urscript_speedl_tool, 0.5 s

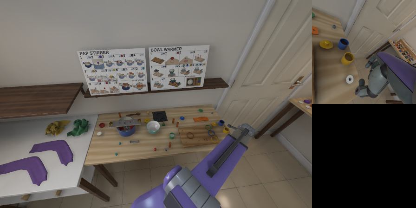R 618 818 510, 0 100 0, 69 1 72, 19, tips 17 21 105, 17 74 105, 6 37 87, -8 31 79, -18 32 71. Base. Camera 893, 0 69 73, 100 0 0

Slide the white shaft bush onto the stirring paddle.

speedl(in_tool([0.009, -0.007, 0.065, 0.00, 0.00, 0.00]), a=5)
rq_move(204)
set_thumb([0.000, 0.000, 0.000])
set_index([0.000, 0.000, 0.000])
set_middle([0.000, 0.000, 0.000])
set_ring([0.000, 0.000, 0.000])
set_little([0.000, 0.000, 0.000])
set_base([0.000, 0.000, 0.000])
